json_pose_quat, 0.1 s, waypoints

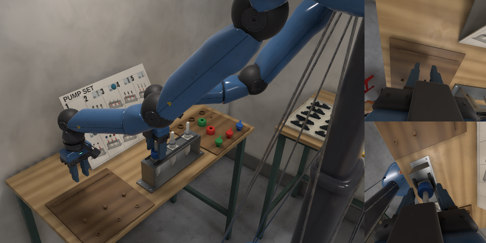R 431 168 936, 1 0 -100, 98 -18 1, 57. L 573 394 887, 0 0 -100, 0 -100 0, 30. Base. Camera -261 859 1710, 53 -64 -55, -76 -65 2
{"right": {"position": [0.431, 0.168, 0.936], "rotation": [0.002, 0.769, 0.640, 0.002], "gripper": 0.057}, "left": {"position": [0.573, 0.394, 0.887], "rotation": [0.001, 1.000, -0.002, 0.001], "gripper": 0.030}, "base": [0.000, 0.000, 0.000]}

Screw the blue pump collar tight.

{"right": {"position": [0.431, 0.167, 0.936], "rotation": [0.002, 0.769, 0.639, 0.002], "gripper": 0.054}, "left": {"position": [0.573, 0.394, 0.888], "rotation": [-0.001, 1.000, -0.002, 0.003]}}
